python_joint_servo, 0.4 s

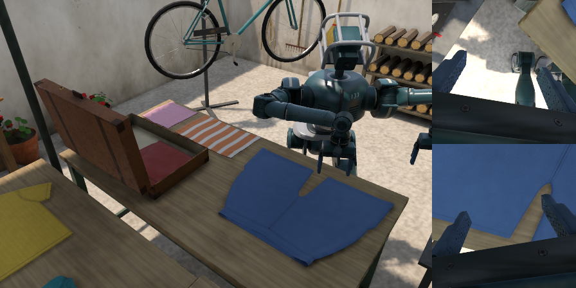R joints 109 24 -95 94 -78 90 -107, 467 -65 161, 9 -2 -100, -5 -100 1, 96. L joints 131 65 -117 114 109 -93 40, 390 304 163, 0 0 -100, -10 -100 0, 96. Torso joints 248. Base. Camera 1556 -384 1013, -82 -10 -56, -10 99 -2
right.servo_j([1.900, 0.414, -1.663, 1.642, -1.360, 1.577, -1.875])
right.gripper.move(0.096)
left.servo_j([2.278, 1.141, -2.049, 1.995, 1.895, -1.621, 0.693])
left.gripper.move(0.096)
torso.move(0.248)
base.move(0.000, 0.000, 0.000)

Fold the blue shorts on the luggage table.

right.servo_j([1.839, 0.399, -1.729, 1.481, -1.551, 1.472, -1.948])
right.gripper.move(0.083)
left.servo_j([2.158, 1.003, -2.035, 1.945, 1.872, -1.502, 0.617])
left.gripper.move(0.083)
